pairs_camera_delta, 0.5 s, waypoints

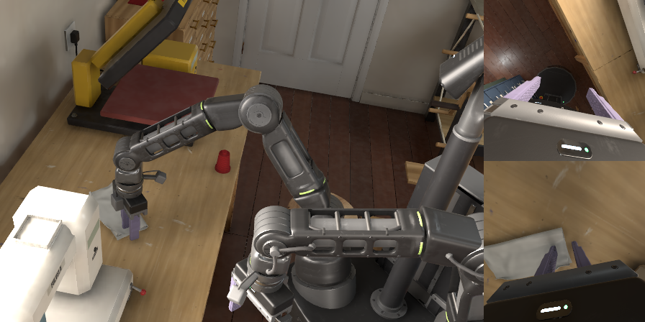R -298 183 1487, -11 76 64, 54 58 -60, 36. L 23 314 1054, -11 77 63, -59 -56 58, 110. Camera 1126, 11 -77 -63

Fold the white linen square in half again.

R: position x=+0 y=+1 z=+2 rotation rx=-0.4 ry=-0.2 rz=+0.1 grip=-34 | L: position x=-1 y=+0 z=+0
